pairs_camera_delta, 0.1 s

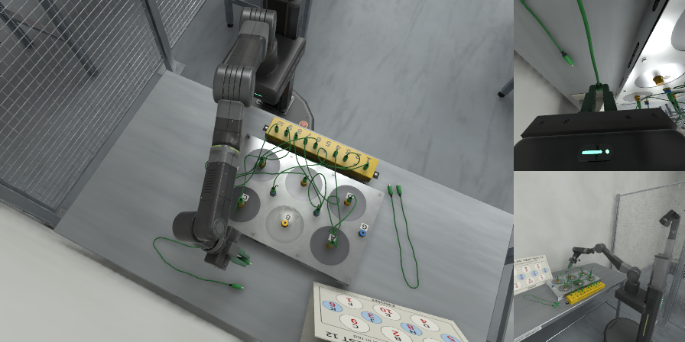R -39 256 1080, 56 52 65, 39 -85 35, 12. Base. Camera 1195, 0 -38 -93

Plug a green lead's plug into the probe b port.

position x=+16 y=-15 z=+2 rotation rx=+4.6 ry=-10.2 rz=+1.5 grip=-12 | base forward=+0 left=+0 turn_left=+0.0
